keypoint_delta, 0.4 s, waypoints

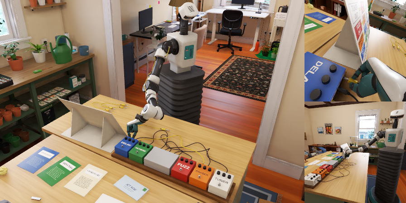R -135 1004 1365, -11 95 -30, -85 7 53, 1, tips 15 34 124, 17 56 126, 6 44 68, -10 40 60, -21 39 54. Base. Camera 1051, 0 48 88, 100 0 0

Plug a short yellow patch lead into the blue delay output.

R499500498505499496497500501t504532485i506468482m500501496r500501497l500501498 B500500500
